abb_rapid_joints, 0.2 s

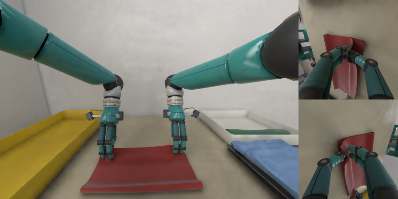R joints 89 19 -82 32 105 -98 -150, 514 -97 35, -45 0 -89, -89 0 45, 0, tips 0 -9 147, 12 7 147, -12 9 148. L joints 98 30 -110 52 130 -83 -149, 491 133 36, -45 0 -90, 90 0 -45, 0, tips 0 7 147, 12 -4 148, -12 -6 148. Torso joints 468. Base. Head 0 14. Camera 201 0 287, 97 0 -25, 0 -100 0
T_ROB_R: MoveAbsJ [89.1,18.9,-81.8,31.8,104.5,-97.7,-150.5], vmax, fine, tool0;
T_ROB_R: g_MoveTo 0.0;
T_ROB_R: Set_thumb [0.0,-8.8,146.5];
T_ROB_R: Set_index [11.5,6.9,147.4];
T_ROB_R: Set_middle [-11.5,8.6,148.1];
T_ROB_L: MoveAbsJ [98.3,30.1,-110.3,52.5,130.3,-82.8,-148.7], vmax, fine, tool0;
T_ROB_L: g_MoveTo 0.0;
T_ROB_L: Set_thumb [0.0,6.8,146.5];
T_ROB_L: Set_index [11.5,-4.3,147.9];
T_ROB_L: Set_middle [-11.5,-5.6,147.8];
Set_torso [467.7];
Set_base [0.0,0.0,0.0];
Set_head [0.1,14.3];

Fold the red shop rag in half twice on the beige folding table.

T_ROB_R: MoveAbsJ [88.7,20.7,-81.8,35.8,104.1,-96.2,-148.5], vmax, fine, tool0;
T_ROB_R: g_MoveTo 0.4;
T_ROB_R: Set_thumb [0.0,5.7,140.0];
T_ROB_R: Set_index [11.5,-4.3,142.5];
T_ROB_R: Set_middle [-11.5,-4.3,142.3];
T_ROB_L: MoveAbsJ [98.3,30.5,-110.4,53.6,129.9,-81.8,-148.1], vmax, fine, tool0;
T_ROB_L: Set_thumb [0.0,-7.4,139.9];
T_ROB_L: Set_index [11.5,7.5,142.5];
T_ROB_L: Set_middle [-11.5,7.1,142.1];
Set_base [-0.1,0.0,0.0];
